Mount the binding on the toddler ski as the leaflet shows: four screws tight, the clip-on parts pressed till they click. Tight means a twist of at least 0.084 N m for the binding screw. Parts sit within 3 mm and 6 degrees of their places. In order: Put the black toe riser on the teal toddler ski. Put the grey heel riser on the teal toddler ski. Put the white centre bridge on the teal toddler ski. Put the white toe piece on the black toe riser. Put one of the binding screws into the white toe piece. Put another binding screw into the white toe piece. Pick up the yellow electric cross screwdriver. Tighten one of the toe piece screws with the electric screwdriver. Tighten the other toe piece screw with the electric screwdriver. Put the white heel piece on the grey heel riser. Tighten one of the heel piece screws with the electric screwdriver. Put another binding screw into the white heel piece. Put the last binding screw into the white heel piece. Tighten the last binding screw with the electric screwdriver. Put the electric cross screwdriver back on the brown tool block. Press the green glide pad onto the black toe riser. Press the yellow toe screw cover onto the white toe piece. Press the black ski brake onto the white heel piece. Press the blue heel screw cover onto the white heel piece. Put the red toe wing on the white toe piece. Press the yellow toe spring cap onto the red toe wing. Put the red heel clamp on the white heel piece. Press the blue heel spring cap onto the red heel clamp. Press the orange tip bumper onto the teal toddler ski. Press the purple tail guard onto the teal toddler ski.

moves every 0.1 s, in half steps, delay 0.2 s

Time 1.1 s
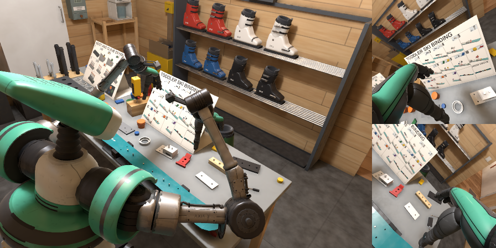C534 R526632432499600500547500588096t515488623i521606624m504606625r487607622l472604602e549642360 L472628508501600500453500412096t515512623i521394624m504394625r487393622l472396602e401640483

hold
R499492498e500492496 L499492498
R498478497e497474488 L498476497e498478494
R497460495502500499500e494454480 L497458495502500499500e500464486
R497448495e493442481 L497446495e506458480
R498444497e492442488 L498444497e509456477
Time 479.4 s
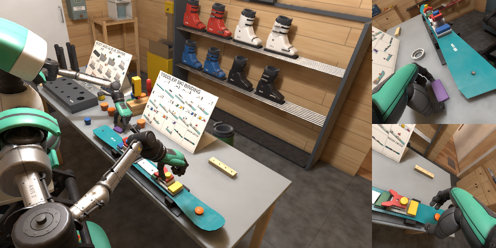C534 R499660413500600500586500550041t515519624i524574626m506575625r490541566l479539559e447609320 L424698537482596479424500566034t515487624i515422625m506455562r490458556l478458551e342624548

L500500500502500499500t499485498r500499500
hold
hold
Lt500492499i501508499
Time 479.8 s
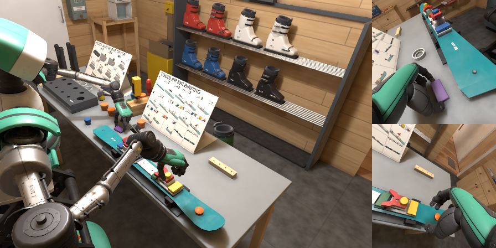C534 R499660413500600500586500550041t515519624i524574626m506575625r490541566l479539559e447609320 L425698538483597481425500566034t515487624i514422625m506455562r490457556l478458551e341624548

Lt501500500i500501500r500501500
Lt501501500i500499500
Lt501501500i500498500
Lt500502500i500498500
Lt500503500i500497500
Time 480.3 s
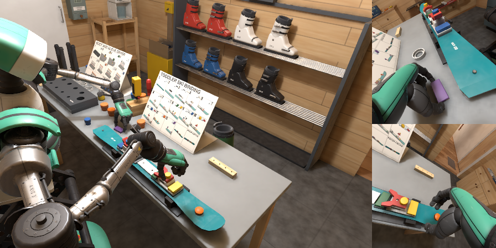C534 R499660413500600500586500550041t515519624i524574626m506575625r490541566l479539559e447609320 L425698538483597481425500566037t515489624i514420625m506455562r490458556l478458551e341624548

Lt500507500i500492500m500501504r500500503l500501501
Lt500504500i500493500m500501506r500501504l501502505
Lm500500507r500503505l500501504
Lm500500506r500501505
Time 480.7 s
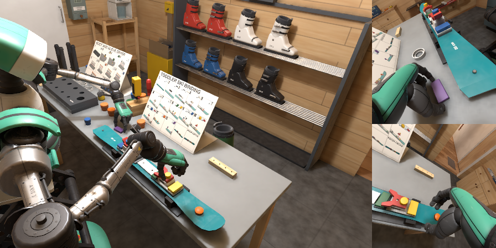C534 R499660413500600500586500550041t515519624i524574626m506575625r490541566l479539559e447609320 L425698538483597481425500566042t515493624i514416625m506456563r490458557l478459551e341624548

L500492500502500499500t500501500i501499500m500500506r500500504l500500502
L500480500503498498500r500499503
L497476499507496493500t500502500i500498500r500500502
L494480494513494487500r500500502l500500502
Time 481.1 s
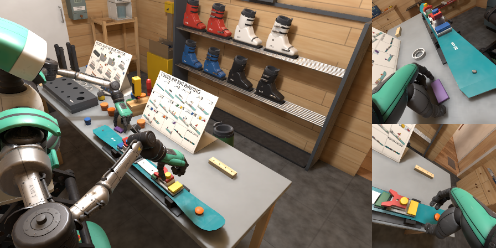C534 R499660413500600500586500550041t515519624i524574626m506575625r490541566l479539559e447609320 L425698538483597482425500566046t515495624i515411625m506456572r490460563l478460556e341624548

L492486491518492484500t500502500i500498500
L492488491520492483500r500500501
L493490493519492485500l501500501
L495494496512494490500
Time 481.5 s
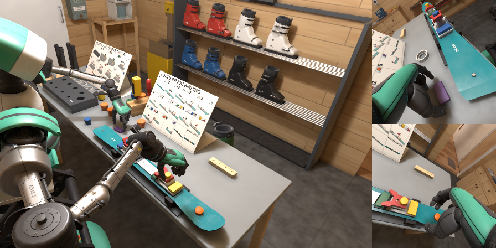C534 R499660413500600500586500550041t515519624i524574626m506575625r490541566l479539559e447609320 L424694537492599490422500562049t515497624i515409625m506456574r490460566l478460558e334620547

L498496497507496493500
Ll500501501
hold
hold
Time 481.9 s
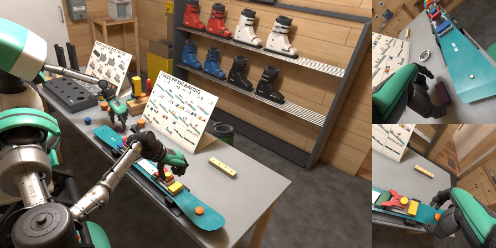C534 R499660413500600500586500550041t515519624i524574626m506575625r490541566l479539559e447609320 L423693537500600500419500559050t515498624i515409625m506456574r490460566l479460559e328617546

Lt500501500i500499500m500500501
Lt500504500i502495500m499499511
Lt500509500i505491500m498486535
Lt500512499i506489499m499464546
Lt500510498i506493499m501443536
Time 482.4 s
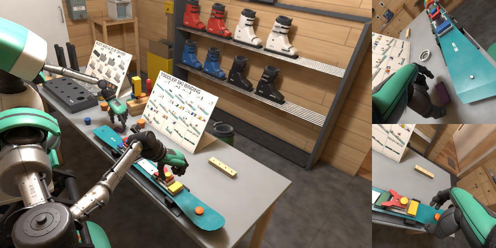C534 R499660413500600500586500550041t515519624i524574626m506575625r490541566l479539559e447609320 L423692536500600500419500558052t515499624i516407626m506456577r490460566l478461560e327617546

Lt500506499i504495499m502452516
Lm501473502
Lm500490499
hold
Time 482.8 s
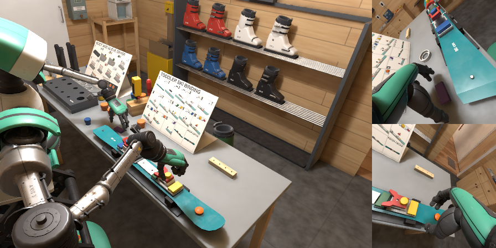C534 R499660413500600500586500550041t515519624i524574626m506575625r490541566l479539559e447609320 L424692536500600500419500558096t515512623i523396625m506404626r490460566l478461560e327617546

hold
L500492500t500495501i500508501m500506500
L498490501t500489501i500514501m500512500
L498502501500502500500t500487501i500513500m500512500
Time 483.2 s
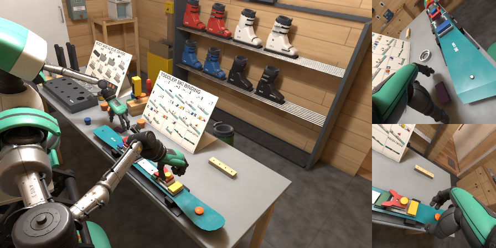C534 R499660413500600500586500550041t515519624i524574626m506575625r490541566l479539559e447609320 L424692536500600500419500558096t515513623i524394624m506394625r490460566l478461560e327617546

L499516498t500488500i500505500m500512500
L499514498t500494501i500501500m500503500l501500499
L500506500t500498500i500503500m500501500l501500500
Lt500497500i500501500m500501500
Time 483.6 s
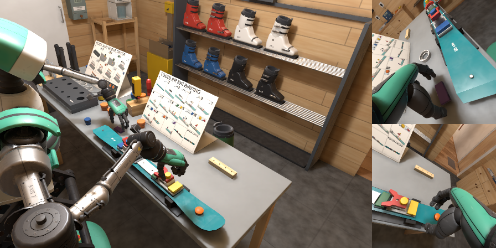C534 R499660413500600500586500550041t515519624i524574626m506575625r490541566l479539559e447609320 L423693536500600500419500559076t515499624i523409625m506408625r490460566l478461560e328617546

Lt500491500i500503500m500505500r500500499l500500499
Lt500499500i500501500m500501500r500501500l500499500
L499504498498498501500m500501500r500500501
L501508497r500500501l500500501
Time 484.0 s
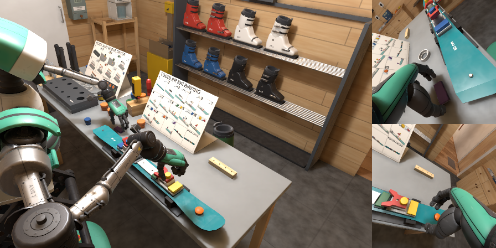C534 R499660413500600500586500550041t515519624i524574626m506575625r490541566l479539559e447609320 L423694537500600500419500559068t515493625i523410625m506411625r490460566l479461560e328618546

L501512497
L499512498
L498512501
L500510500
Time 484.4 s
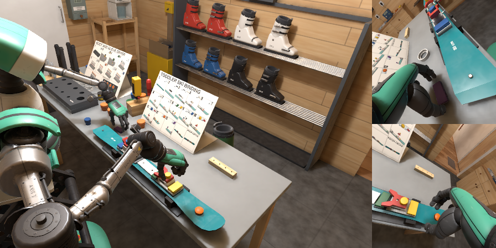C534 R499660413500600500586500550041t515519624i524574626m506575625r490541566l479539559e447609320 L423695536500600499419500558068t515494625i523411625m506412625r490460567l479461560e328618546

L500510500
L500508500
L500506500
L500504500501500502500
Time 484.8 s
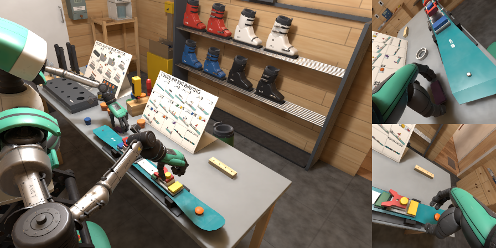C534 R499660413500600500586500550041t515519624i524574626m506575625r490541566l479539559e447609320 L423698536500600499419500558068t515495625i523411625m506412625r490460567l479461560e329619546

L500504500
L500506500
hold
L500500500
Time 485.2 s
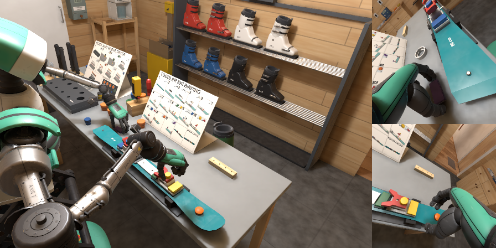C534 R499660413500600500586500550041t515519624i524574626m506575625r490541566l479539559e447609320 L423699536499600500419500558068t515495625i523411625m506412625r490460567l479461560e329619546

hold
Lm501499501
hold
hold
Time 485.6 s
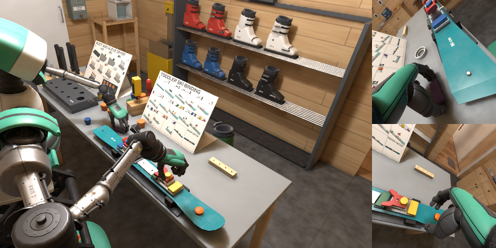C534 R499660413500600500586500550041t515519624i524574626m506575625r490541566l479539559e447609320 L423699536499600500419500558068t515495625i523412625m506412625r490460567l479461560e329619546

hold
L497498499500500500500
L496494500t500498500i500503500m500502500
Lt500492500i500509500m500509500
Lt500489500i500512500m500512500
Lt500489500i500512500m500512500
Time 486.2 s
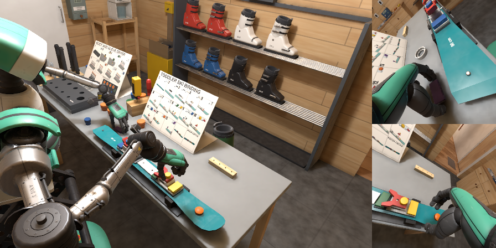C534 R499660413500600500586500550041t515519624i524574626m506575625r490541566l479539559e447609320 L423698536500600500419500558067t515494625i523412625m507412626r490460567l479461560e329619546

Lt500501500i501500500m500501500
Lt501493500i500501500m499502499r500500499l500500499
Lt501484498i499505499m499505498r500500497l501500497
Lt501478497i499509499m499509497
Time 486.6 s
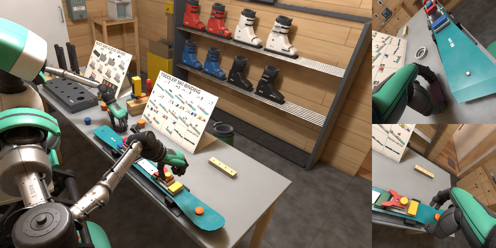C534 R499660413500600500586500550041t515519624i524574626m506575625r490541566l479539559e447609320 L423698536500600500419500558053t515489625i524422626m507421626r490460567l479461560e329619546

Lt501480497r500500497l501500497
Lt501479496i499512498m500512497r500500497l501500497
Lr500500497
Lr500500497l500500498
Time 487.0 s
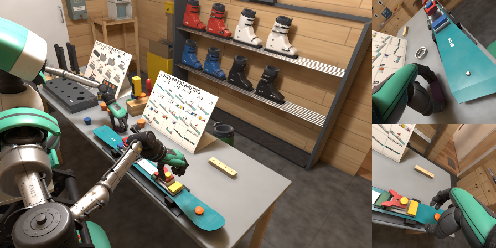C534 R499660413500600500586500550041t515519624i524574626m506575625r490541566l479539559e447609320 L423698536499600500419500558051t515487625i524421625m506421625r490460563l479461557e329619546

Li499511499m500511498r500500497l500500498
L500496500
L500484500r500499498l500499498
L500466500
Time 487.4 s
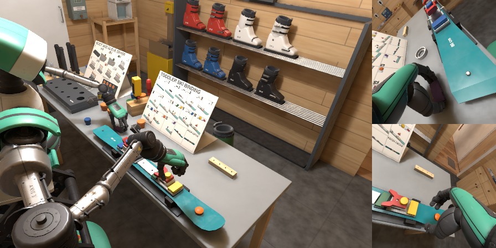C534 R499660413500600500586500550041t515519624i524574626m506575625r490541566l479539559e447609320 L423698536499600500419500558051t515487624i523421625m506421625r490460560l479461554e329619546

L499444503500504500500
L499432503500512500500r499499498l500499499
L499450506500522500500
L498478508498532501500
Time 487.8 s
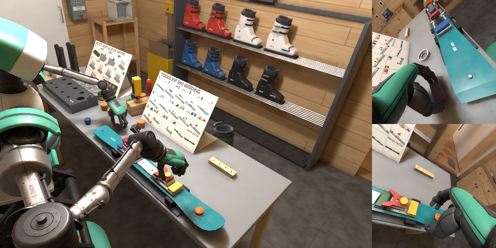C534 R499660413500600500586500550041t515519624i524574626m506575625r490541566l479539559e447609320 L423692536500600500419500559051t515487624i523421625m506421625r491460558l479460552e327617546

L496494509498538501500r500498499l500499499
L496496509500540500500
L496498509500538500500
L495498508498538501500
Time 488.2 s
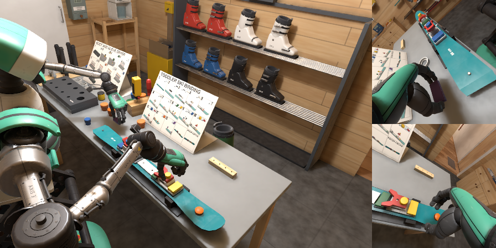C534 R499660413500600500586500550041t515519624i524574626m506575625r490541566l479539559e447609320 L422685538500600500434500575051t515487624i523421625m506421625r490458556l478459551e330617546

L496496509501538502500
L498496508501538502500
L496496505500538500500
L494498502500538500500
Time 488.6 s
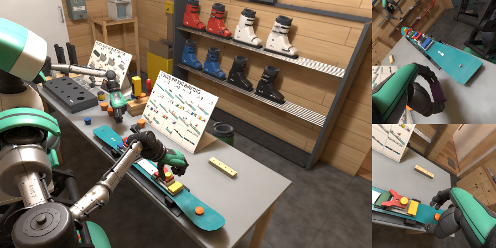C534 R499660413500600500586500550041t515519624i524574626m506575625r490541566l479539559e447609320 L421684540500600500457500590051t515487624i523421625m506421625r490457556l478458551e335620547

L492498498501538502500e528500503
L490496495501538502500
L488496489500538500500
L485498484498538501500
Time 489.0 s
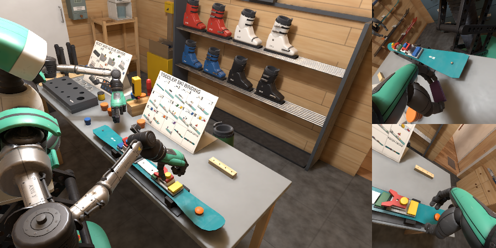C534 R499660413500600500586500550041t515519624i524574626m506575625r490541566l479539559e447609320 L420684540500600500484500599051t515487624i523421625m506421625r490457556l478458551e341621548

L483496477499538503500
L481496474501538502500
L479496471500538500500
L477496467500538500500
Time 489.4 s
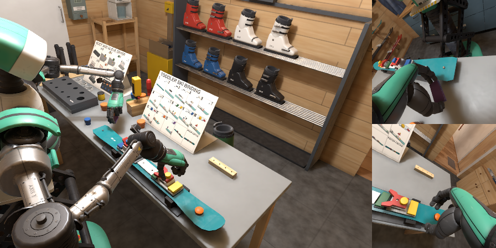C534 R499660413500600500586500550041t515519624i524574626m506575625r490541566l479539559e447609320 L417683537499600500511500599051t515487624i523421625m506421625r490457556l478458551e345621548

L479496466500538500500
L479496466500538500500
L479496466498538501500t500479497
L478496469499538503500
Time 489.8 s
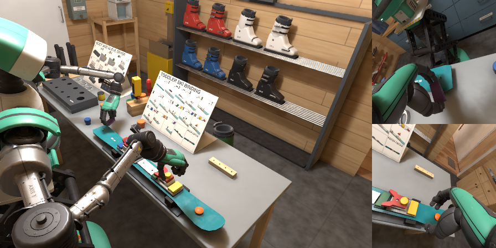C534 R499660413500600500586500550041t515519624i524574626m506575625r490541566l479539559e447609320 L413682531500600501539499592051t515487624i523421625m506421625r490457556l478458551e345622548

L478498469501536502500
L482500471500532500500
L487510480500524500500e506498501
L491518489498514501500
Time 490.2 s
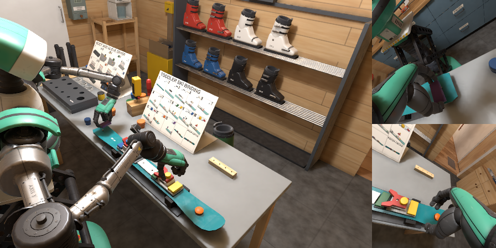C534 R499660413500600500586500550041t515519624i524574626m506575625r490541566l479539559e447609320 L408682524500600501562499578051t514487624i523422625m506421625r490457556l478458551e346622548

L497514495
hold
hold
hold
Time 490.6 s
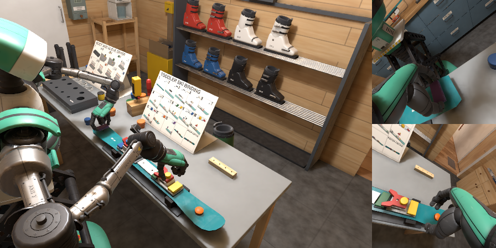C534 R499660413500600500586500550041t515519624i524574626m506575625r490541566l479539559e447609320 L406685521500600500571500570051t514487624i523422625m506421625r490457556l478458551e347623548

L498502501501500502500
L498506501504500502500
L497510502505498504500
L498512501
L498512501501498502500
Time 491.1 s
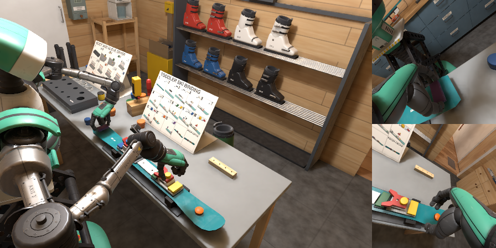C534 R499660413500600500586500550041t515519624i524574626m506575625r490541566l479539559e447609320 L406685521499600502571500571051t514487624i523422625m506421625r490457556l478458551e348623548

L498510501
L500508500t502478497
L500508500
L500508500
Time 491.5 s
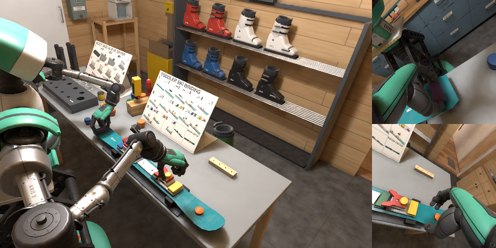C534 R499660413500600500586500550041t515519624i524574626m506575625r490541566l479539559e447609320 L406688522497600503570500571051t514487624i523422625m506421625r490457556l478458551e348624548

L500506500
L500508500
L500510500
L499510498
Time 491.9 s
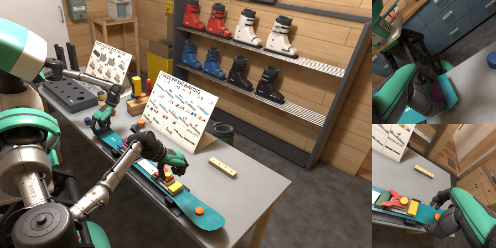C534 R499660413500600500586500550041t515519624i524574626m506575625r490541566l479539559e447609320 L406689522497600503570500571051t515487624i523422625m506421625r490457556l478458551e349624548

L500500500
hold
hold
hold
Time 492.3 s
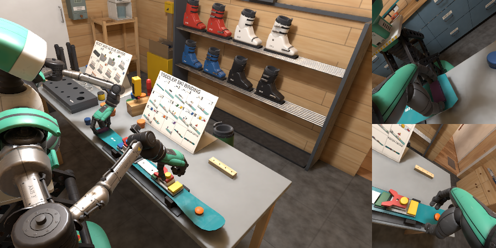C534 R499660413500600500586500550041t515519624i524574626m506575625r490541566l479539559e447609320 L406689522497600503570500571051t515487624i523422625m507422625r490457556l478458551e349624548

hold
hold
L499500498
hold
hold
L500498500
L500496500
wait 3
L500500500t502483498i499508499m500508499
Lt500494500i500503500m500503500
Lt500501500i500499500m500499500
Lt500501500i500499500
Lt500501500i500498500m500498500
Lt500502500i500498500m500498500
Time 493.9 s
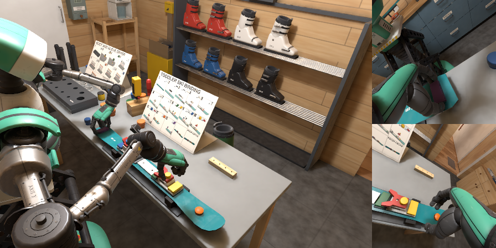C534 R499660413500600500586500550041t515519624i524574626m506575625r490541566l479539559e447609320 L406689522497600502570500571054t515489625i524420626m507420626r490457556l478458551e349624548

Lt500505500i500494500m500494500r500501501l500501501
Lt500505500i500493500m500493500r500501502
Lt500503500r500502506l501502505
Lr500501504l501501504
L499498498l501501506
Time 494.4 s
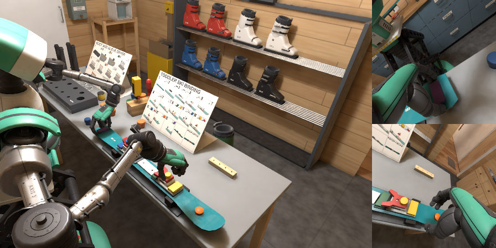C534 R499660413500600500586500550041t515519624i524574626m506575625r490541566l479539559e447609320 L406689522497600503570500571066t515494625i524413626m507413626r490458557l478459552e349624548

L499488498r500502503
L500478500r500502503l500501504
L500476500r500501503l500500502
L500478500l500500501
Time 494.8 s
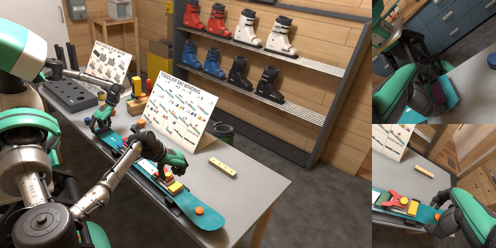C534 R499660413500600500586500550041t515519624i524574626m506575625r490541566l479539559e447609320 L406687522497600503570500571067t515494625i524412626m507412626r490460562l479461558e348624548

L500486500r500499501
Lr500499501
L500500500r500499501
hold
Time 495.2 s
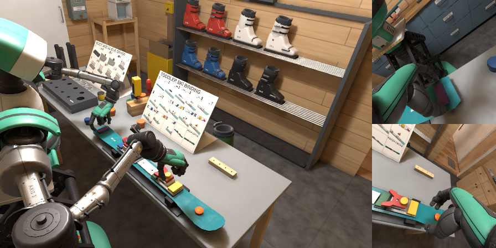C534 R499660413500600500586500550041t515519624i524574626m506575625r490541566l479539559e447609320 L406684522497600503570500571067t515494625i524412626m507412626r490460565l478461560e348623548

L500498500r500500501
L500484500
L499468498t500501500i500499500m500499500
L497446492
L495430484t500503500i500496500m500497500
L492418477i500497500
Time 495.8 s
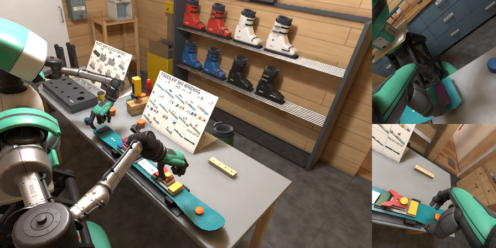C534 R499660413500600500586500550041t515519624i524574626m506575625r490541566l479539559e447609320 L406681522497600503570500571068t515495625i524412626m507412626r490460566l478461560e348622548

L489416471t500503500i500497500m500497500
L488420470t500503500i500498500m500497500
L489430471t500503500i500497500m500497500e499478503
L492450479e501480502
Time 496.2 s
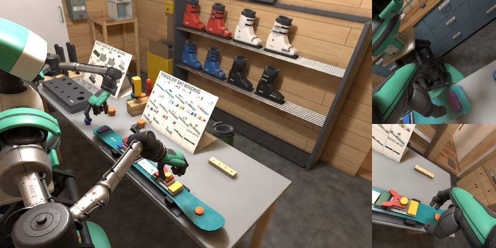C534 R499660413500600500586500550041t515519624i524574626m506575625r490541566l479539559e447609320 L404665517498600503570499571074t515497625i524409626m507409626r490460566l478461560e346618549

L494466487
L498482494
hold
hold
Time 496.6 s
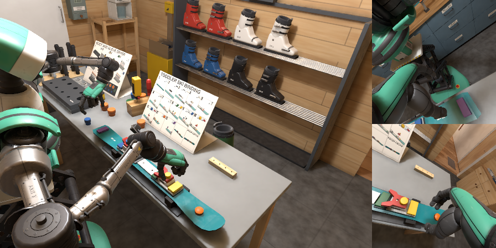C534 R499660413500600500586500550041t515519624i524574626m506575625r490541566l479539559e447609320 L402653513498600503570499571079t515500625i524406626m507406626r490460566l478461560e346614549

hold
hold
hold
hold
